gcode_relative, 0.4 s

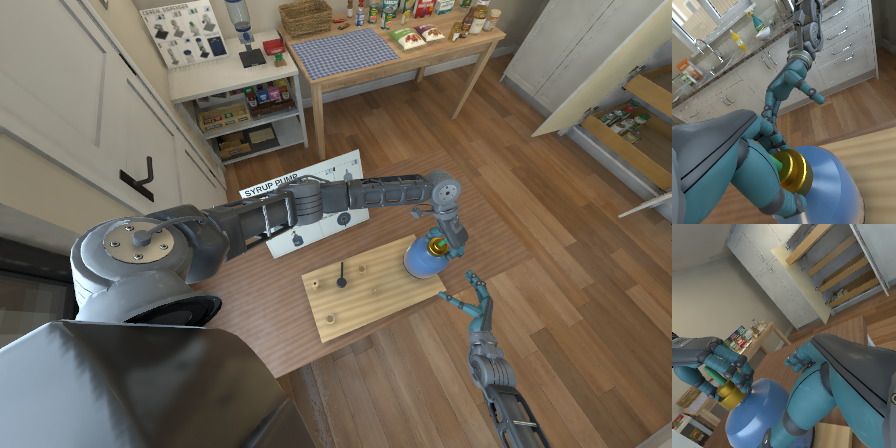R 569 -52 983, 6 96 -27, 100 -6 0, 96, tips 15 -12 123, 21 106 124, 4 106 125, -13 107 122. L 600 64 1005, -1 0 -100, -11 99 0, 53, tips 18 -11 125, 24 -79 126, 6 -79 125, -10 -40 60. Base. Camera 196 51 1668, 25 36 -90, 82 -58 0

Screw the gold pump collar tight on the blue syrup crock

T2 G91 G1 X-0.8 Y1.1 Z0.1 A0.5 B-0.3 C36.7 S78.9
T2 M100 (thumb) -1.6 10.9 0.1
T2 M100 (index) -0.9 -14.8 0.1
T2 M100 (middle) 0.1 -13.3 0.1
T2 M100 (ring) 0.0 0.0 2.8
